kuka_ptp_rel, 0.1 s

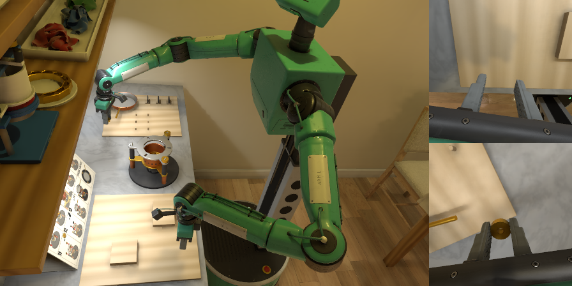R joints 70 25 -83 54 76 -78 -135, 748 -243 88, 0 0 -100, 27 96 0, 27. L joints 30 72 -52 115 66 -79 30, 445 409 101, 0 0 -100, -17 -99 0, 42. Torso joints 804. Base. Camera 562 965 1015, -21 -73 -65, -98 15 14

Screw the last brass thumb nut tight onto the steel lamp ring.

R: PTP_REL {A1 0.93, A2 0.64, A3 -1.20, A4 3.27, A5 0.47, A6 -0.31, A7 -0.58}
R: GRIP(0.0)
L: PTP_REL {A1 0.05, A2 0.02, A3 0.03, A4 0.05, A5 0.05, A6 -0.08, A7 0.02}
